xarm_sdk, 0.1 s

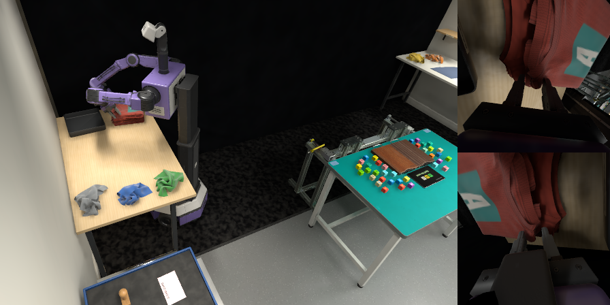R 528 -122 894, -42 -25 -88, 75 45 -48, 34. L 438 4 896, -40 -28 -87, -72 -50 48, 36. Base. Camera -675 1688 2219, 11 -75 -65, -97 -22 8
right.set_servo_cartesian([527.5, -122.2, 894.1, -151.1, 0.0, 120.7])
right.set_gripper_position(306)
left.set_servo_cartesian([438.3, 4.2, 895.6, 151.0, 0.0, -54.8])
left.set_gripper_position(329)
base.move(0.0, 0.0, 0.0)

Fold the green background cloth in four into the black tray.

right.set_servo_cartesian([542.6, -113.7, 898.7, -159.0, -0.3, 120.7])
left.set_servo_cartesian([452.5, 16.5, 900.1, 158.6, 0.3, -54.8])
